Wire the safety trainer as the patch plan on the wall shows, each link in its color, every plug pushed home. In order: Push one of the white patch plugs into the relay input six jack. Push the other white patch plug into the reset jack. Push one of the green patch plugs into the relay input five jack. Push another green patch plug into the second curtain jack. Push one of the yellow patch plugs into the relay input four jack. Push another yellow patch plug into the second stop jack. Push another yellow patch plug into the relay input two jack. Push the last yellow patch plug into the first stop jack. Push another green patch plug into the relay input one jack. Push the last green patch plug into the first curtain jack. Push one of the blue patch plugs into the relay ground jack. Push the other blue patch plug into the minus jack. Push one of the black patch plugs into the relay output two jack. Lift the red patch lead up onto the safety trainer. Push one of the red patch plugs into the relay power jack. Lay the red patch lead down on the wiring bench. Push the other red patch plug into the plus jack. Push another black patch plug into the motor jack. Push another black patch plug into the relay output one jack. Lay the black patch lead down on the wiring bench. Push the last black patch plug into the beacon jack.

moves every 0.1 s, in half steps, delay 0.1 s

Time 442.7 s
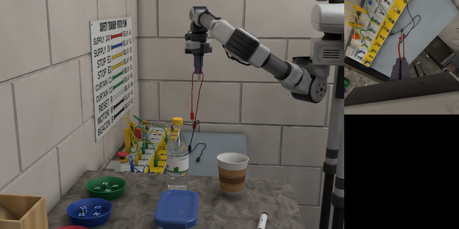C514 R526569683500600500574500567003e557533601

hold
hold
hold
hold
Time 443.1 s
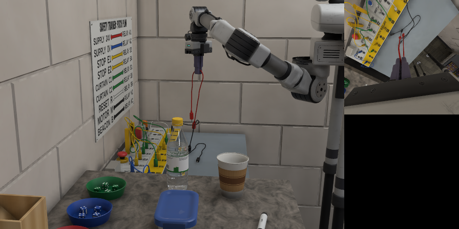C514 R526569683500600500574500567003e557533601

hold
hold
hold
R509502496
R517504489
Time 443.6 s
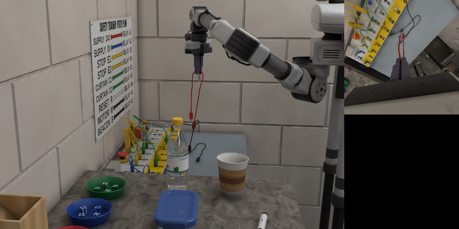C514 R526569683500600500574500567003e557533601

R531506481
R541508475e521500466
R553510465e529500456
R560512458501502498500e535506449
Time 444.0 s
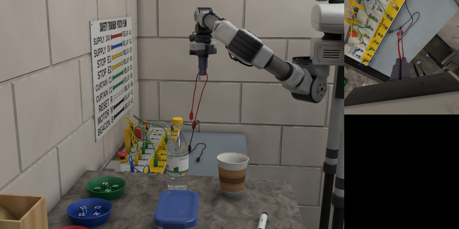C514 R532571680500600500574501567003e559533597

R560514449501504498500e536516442
R557516442499508497500e537520441
R554516439498510499500
R550516434498512499500
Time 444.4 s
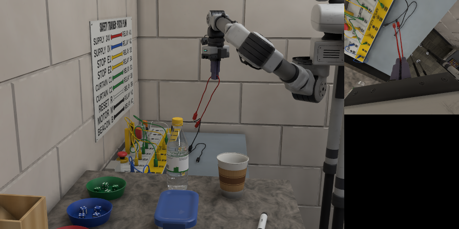C514 R544573670500600500576500565003e567535585

R543514430500514500500
R535514428501516498500
R528516424499516497500e559536443
R520516422498516499500e578514445
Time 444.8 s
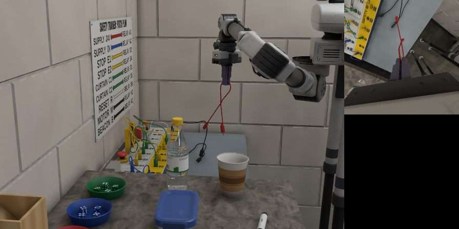C514 R553576656499600500582500558003e575544572

R509516421498518499500e594496449
R503514424500518500500e586504456
R499514436500514500500e570506468
R498510446500512500500e560500478
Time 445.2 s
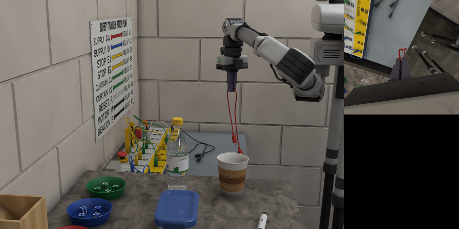C514 R555580641500600500588500547003e592546562

R499506461e543500485
R501502473500506500500e524508490
R501500487
hold
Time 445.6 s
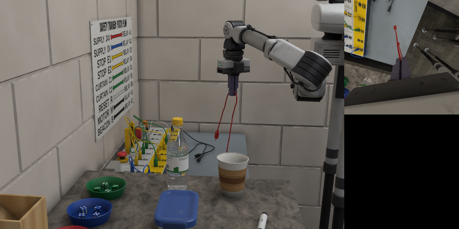C514 R555581632500600500591499542003e601547558

hold
hold
hold
hold
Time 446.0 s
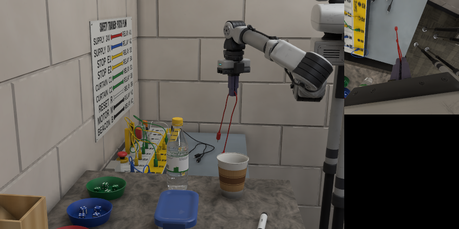C514 R555581631500600500591500541003e602547558

hold
hold
hold
hold
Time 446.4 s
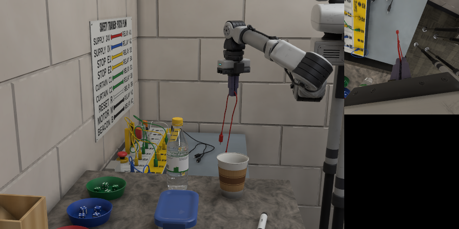C514 R555581631500600500591500541003e601547558

hold
hold
hold
hold
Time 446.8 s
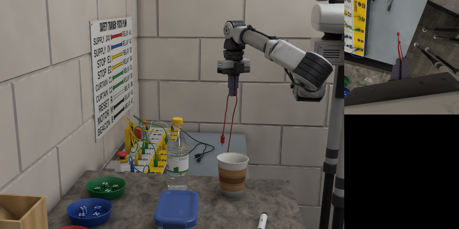C514 R555581631500600500591500541003e601547558

hold
hold
hold
hold
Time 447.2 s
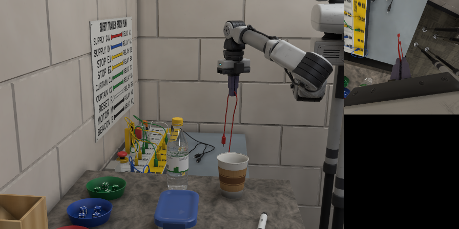C514 R555581631500600500591500541003e601547558

hold
hold
hold
hold
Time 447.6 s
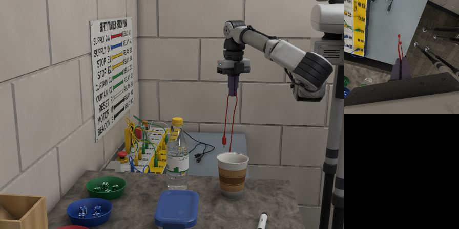C514 R555581631500600500591500541003e601547558

hold
hold
hold
hold
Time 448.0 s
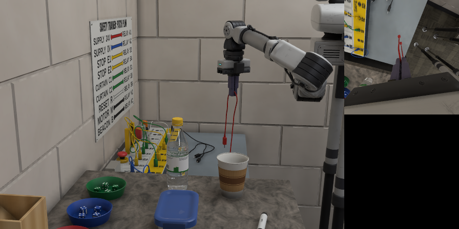C514 R555581631500600500591500541003e601547558

hold
R497510501
R495520502499502502500
R495534502499504502500
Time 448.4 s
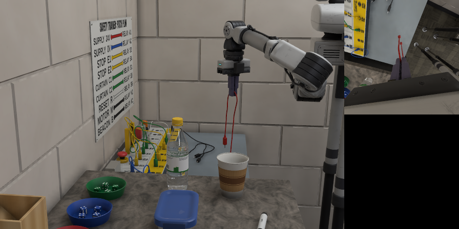C514 R555582631500600500591500541003e601548558

R493544501500506500500
R485558499500508500500e489530496
R471564498500510500500e483532498
R454560497500512500500e475530500
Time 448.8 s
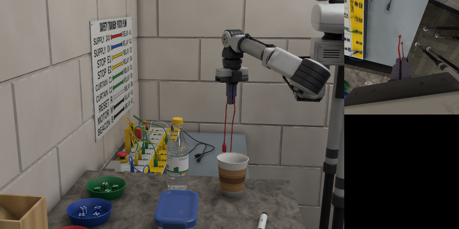C514 R553591632500600500593500538003e600553557

R441550495500512500500
R434540491499510502500
R432536488499510502500
R433534488499510502500
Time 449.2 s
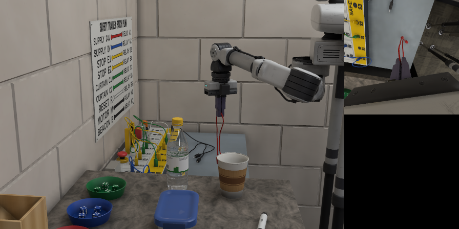C514 R542601631501600500595500530003e593559558

R435538489500510500500e470520509
R439542491499508502500e472518510
R440548492501508503500e470522513
R442552493501508503500
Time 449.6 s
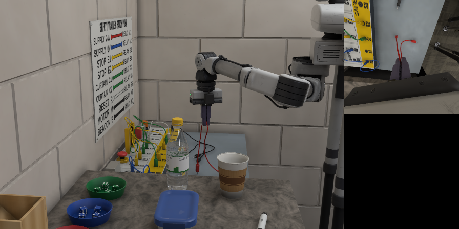C514 R529609628501600500597499524003e586563560

R446556491500508500500
R450562491500508500500
R456566492499508502500
R463568493499506502500
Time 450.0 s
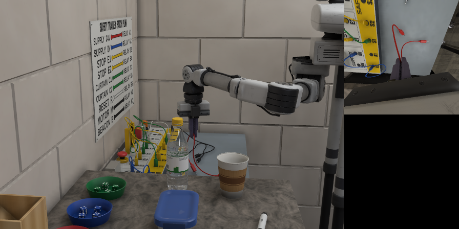C514 R518621627501600500598499518003e581570563

R469568494499506502500e485528506
R473570494500504500500e489528508
R478572495502504501500e492536507
R481572497e491540509
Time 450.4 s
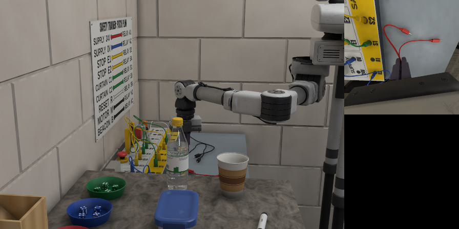C514 R511635625500600499599500514003e577576564

R485570499499502502500e494536506
R488562498499502502500e494528506
R490548497500502500500
R494534499
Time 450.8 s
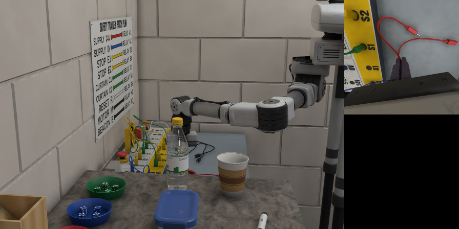C514 R508649625500600500599500512003e576583566

R496524498
R498512499
hold
hold
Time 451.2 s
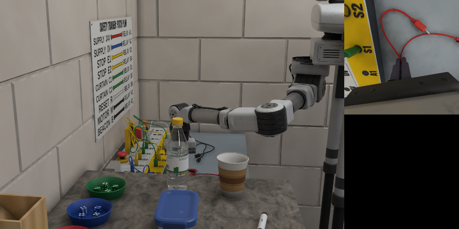C514 R507654624500600500599500512003e575586566

hold
hold
hold
hold
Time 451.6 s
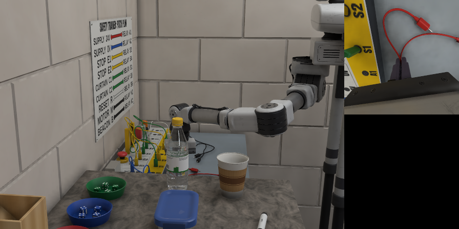C514 R507654624500600500599500512003e575586566

hold
hold
hold
hold
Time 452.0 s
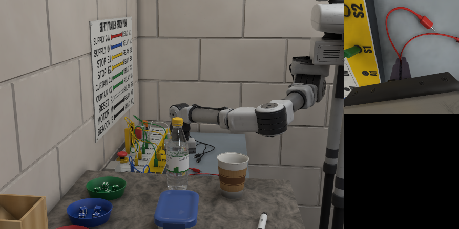C514 R507654625500600500599500512003e575586566

hold
hold
hold
hold
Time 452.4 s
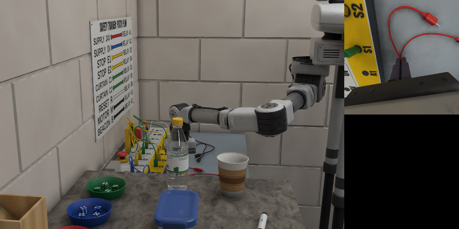C514 R507654624500600500599500512003e575586566

hold
hold
hold
hold
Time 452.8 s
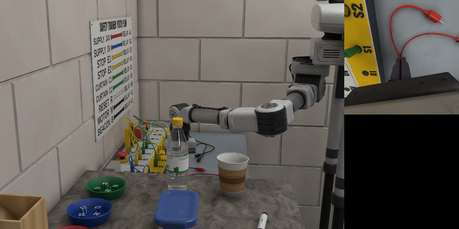C514 R507654625500600500599500512003e575586566

hold
hold
hold
hold
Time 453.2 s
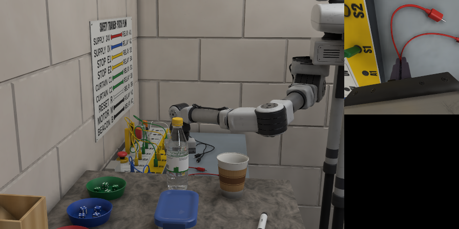C514 R507654625500600500599500512003e575586566

hold
R500500500500502500522
hold
R500500500500500500500
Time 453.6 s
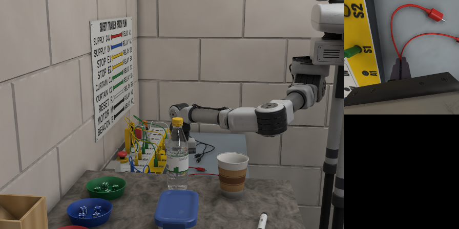C514 R507654625500600500599500511003e575586566

hold
hold
hold
hold
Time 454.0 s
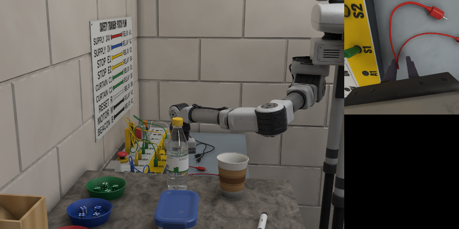C514 R507654624500600500599500511025e575586566

R500488500
R500470500
R506446501496494500500
R518430505489488499500e493454501
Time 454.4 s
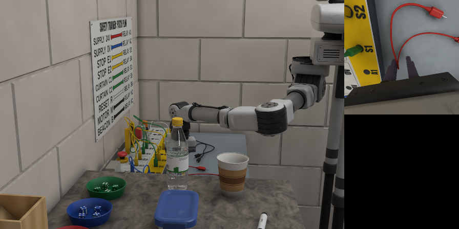C514 R507652625500600500599500511025e576585566

R537428511476470494500e474434513
R557438517461454488500
R567460523452442483500e441424550
R569480524451440478500e433402568
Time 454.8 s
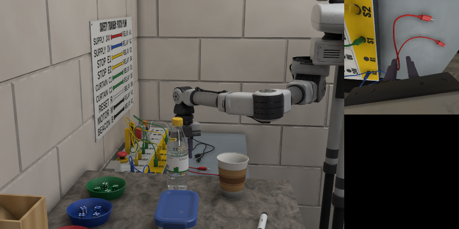C514 R514638626505599485595499530025e571574569

R571498521455438471500e431404583
R572506519457438467500e436438583
R573522522461440463500e445470575
R571538525468442462500e449510563
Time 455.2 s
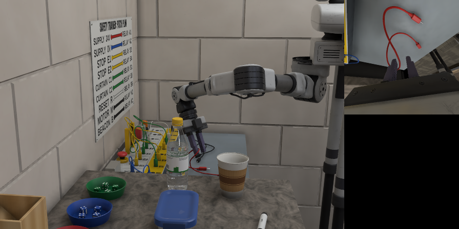C514 R528636631534586463574500567025e558557583

R560552519476452469500e466534536
R548560508486468476500
R532554499493484487500
R517540498
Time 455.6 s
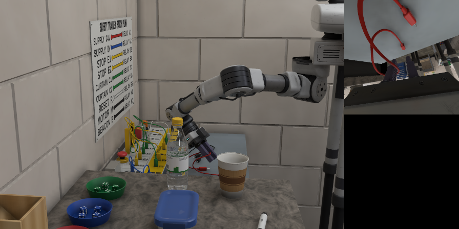C514 R540646634563569464549500587025e551562592

R508522498500498500500
hold
R500502500500500500500
hold
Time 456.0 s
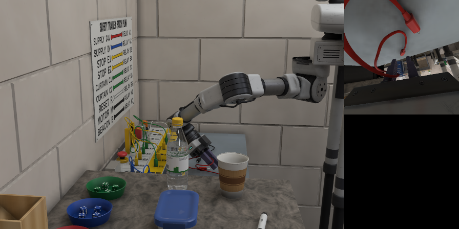C514 R543651634566567466546500589025e551566591

hold
hold
R507502495500522500500
R516506491500544500500
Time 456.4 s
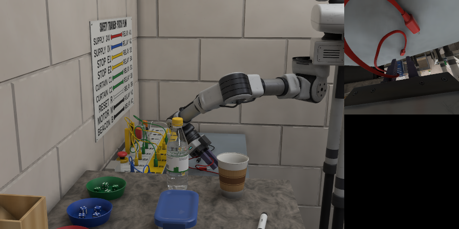C514 R543651634566567466546500589025e551567591

R525512491500548500500e489490519
R525516491500538500500e492492514
R521522491500522500500
R517526494500512500500
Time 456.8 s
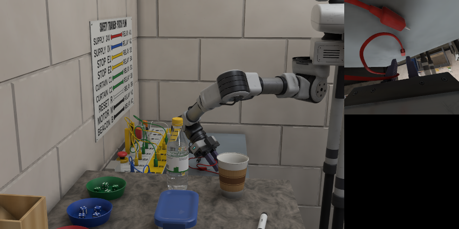C514 R547653632554567448569500572025e549565594

R515524494
R511520497
R505514498
R503510499
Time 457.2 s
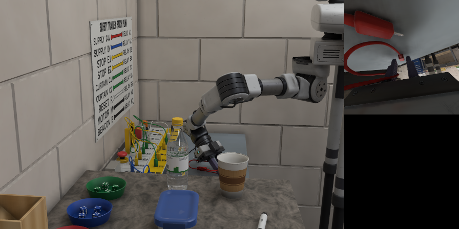C514 R550658631551567446573500568025e549568594

hold
R500502500
hold
hold
R500500500500500500475
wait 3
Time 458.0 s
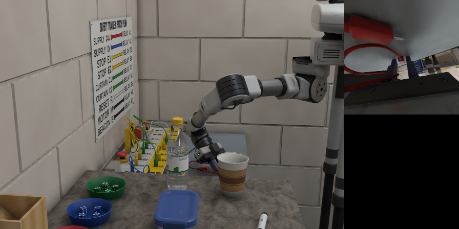C514 R550659631551567446573500568025e549568594

hold
hold
hold
hold
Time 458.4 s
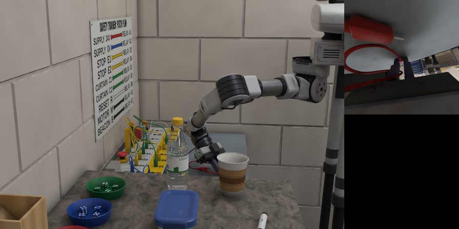C514 R550659631551567446573500568012e549568594

R500492500
R497476501
R494454499504498502500
R488432498506496506500e521448478
R472416494513490514500e538428464
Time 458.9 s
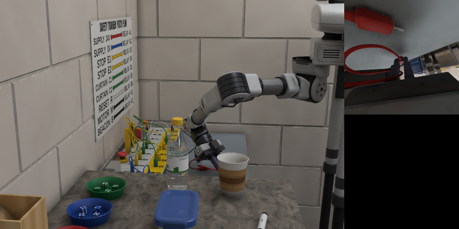C514 R550655631551568446573500569012e550565593

R450402491523484524500e558418448
R432402488533480536500e580420434
R416410486537476545500
R407428486538474548500e584484425
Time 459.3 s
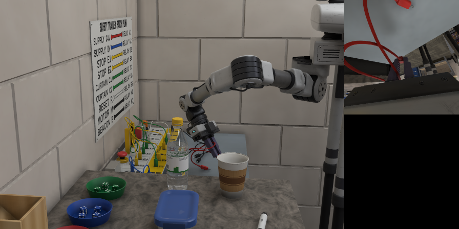C514 R541636629543582462566500575012e561550583

R404444484537472552500e580518425
R407460483535472556500
R408470481532472559500
R406478480529472559500
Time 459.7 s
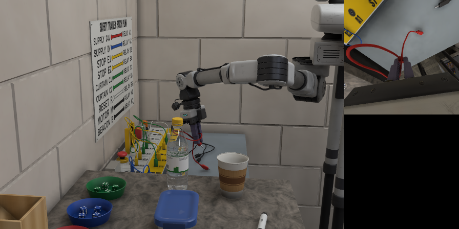C514 R522624626514599492550500587012e577550569

R403488481526472560500e556530460
R400502479523472563500
R397516480520472563500
R401542480516472561500
